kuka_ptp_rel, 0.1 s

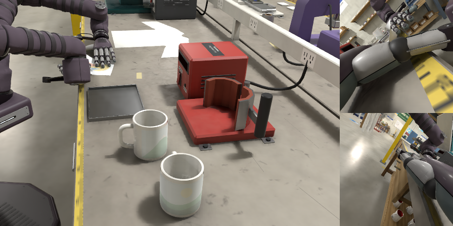R joints -22 69 45 88 10 44 -86, 259 347 822, -35 24 -91, -63 66 41, 32, tips 61 118 82, 27 160 110, 4 170 117, -17 163 110, -42 137 96. L joints -35 -60 -81 108 -11 72 -98, 212 542 815, 33 -27 -90, -62 66 -42, 114, tips 132 16 35, 27 -160 109, 5 -172 115, -19 -161 112, -41 -136 96. Torso joints 424. Camera 1119 -381 1366, -45 74 -50, 84 54 3

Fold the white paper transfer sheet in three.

R: PTP_REL {A1 0.04, A2 0.14, A3 0.00, A4 -0.40, A5 0.09, A6 0.67, A7 0.35}
L: SET_thumb({thumb_x -0.5, thumb_y 0.8, thumb_z 1.7})
